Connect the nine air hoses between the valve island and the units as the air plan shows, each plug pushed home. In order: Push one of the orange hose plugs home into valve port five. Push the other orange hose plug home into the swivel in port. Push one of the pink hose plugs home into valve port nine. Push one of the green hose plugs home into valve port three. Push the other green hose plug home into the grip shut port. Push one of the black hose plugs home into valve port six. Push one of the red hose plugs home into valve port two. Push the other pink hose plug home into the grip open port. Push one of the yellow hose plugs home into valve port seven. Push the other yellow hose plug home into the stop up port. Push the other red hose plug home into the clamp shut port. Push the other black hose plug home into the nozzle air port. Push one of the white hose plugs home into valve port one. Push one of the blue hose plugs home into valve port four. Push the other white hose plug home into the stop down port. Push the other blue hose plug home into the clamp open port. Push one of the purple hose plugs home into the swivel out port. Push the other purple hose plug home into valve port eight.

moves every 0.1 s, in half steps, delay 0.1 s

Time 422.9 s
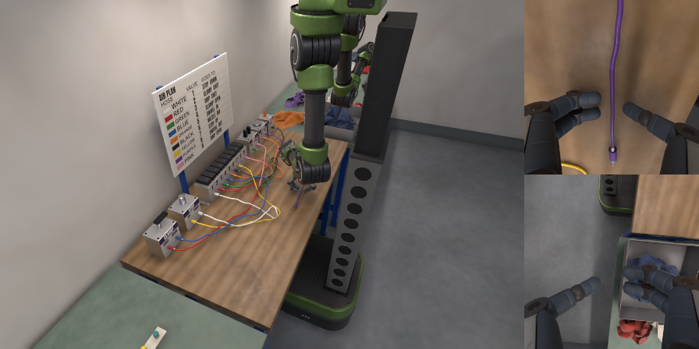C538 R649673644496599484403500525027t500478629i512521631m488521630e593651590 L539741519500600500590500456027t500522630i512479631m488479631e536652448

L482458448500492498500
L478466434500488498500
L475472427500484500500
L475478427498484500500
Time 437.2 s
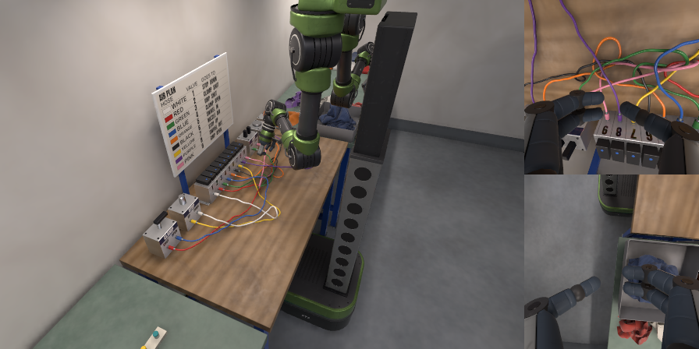C538 R649673644496599484403500525027t500478629i512521631m488521630e593651590 L498706554498597524443518420020t500519630i512482630m488482631e531654472

hold
hold
hold
hold
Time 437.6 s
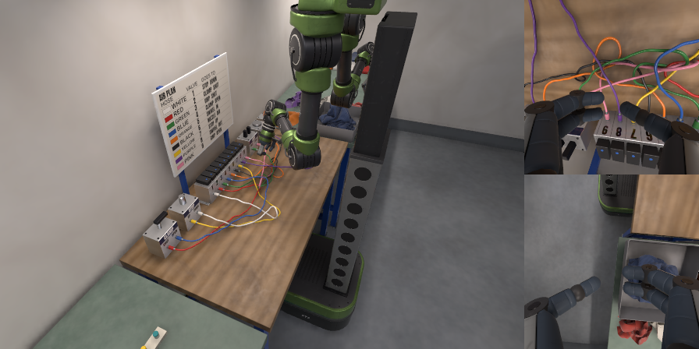C538 R649673644496599484403500525027t500478629i512521631m488521630e593651590 L498706554498597524443518420020t500519630i512482630m488482631e531654472

done
